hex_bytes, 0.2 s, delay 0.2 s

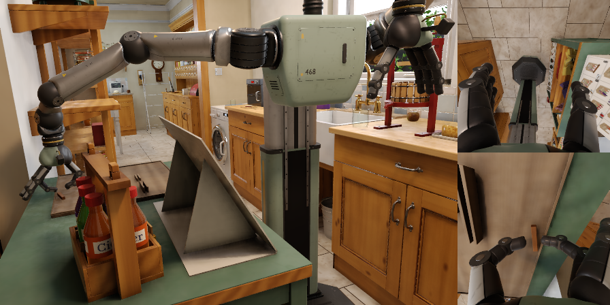R -547 338 1013, 0 100 -1, -77 0 -64, 22, tips 0 -21 129, 23 102 130, 0 19 130, -23 102 130. L 368 52 730, 0 100 0, -96 0 -29, 126, tips 0 76 145, 23 -74 147, 0 -74 147, -23 -74 147. Base. Camera 1227, -1 23 97, 100 5 0

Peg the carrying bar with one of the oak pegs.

7F9802871800800800D4B800800800800800800800800800800800800800800800800800800000800800800800800800800800800800800800800800800
